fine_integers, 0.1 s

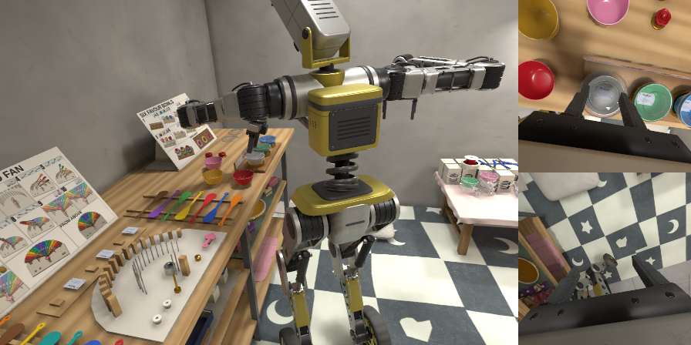R 266 -421 166, 0 0 -100, -60 -80 0, 95. L 385 179 94, 15 26 -95, 85 -52 -1, 53. Base. Camera -824 396 552, 89 -17 -43, -23 -97 -9
26572,-42075,16633,29780,-9897,75,9466,38455,17944,9382,-25873,-14460,-3898,5334,0,0,0

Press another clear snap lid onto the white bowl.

26548,-42040,16636,29784,-9896,72,9466,38514,17138,9371,-25925,-14472,-3863,4345,-4,2,-2
